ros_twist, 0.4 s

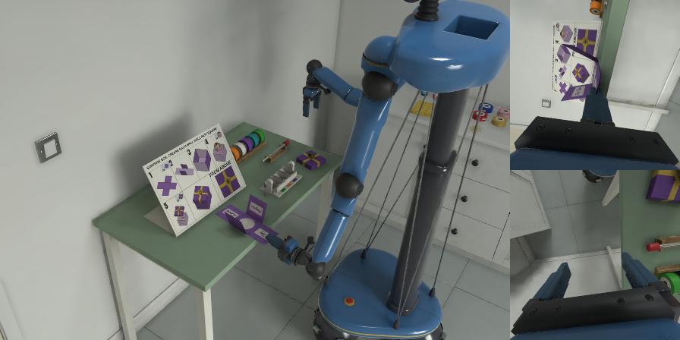R 571 -276 142, 0 0 -100, 0 100 0, 94. L 323 486 1, 99 -17 0, 0 0 -100, 0. Base. Camera -446 1758 1356, 45 -68 -57, -83 -56 1

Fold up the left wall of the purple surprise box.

right_twist: {linear: {x: 0.000, y: 0.000, z: 0.000}, angular: {x: 0.00, y: 0.00, z: 0.00}}
right_gripper: {position: 0.094}
left_twist: {linear: {x: -0.002, y: 0.001, z: 0.028}, angular: {x: 0.05, y: 0.35, z: 0.00}}
left_gripper: {position: 0.000}
cmd_vel: {linear: {x: 0.000, y: 0.000}, angular: {z: 0.000}}
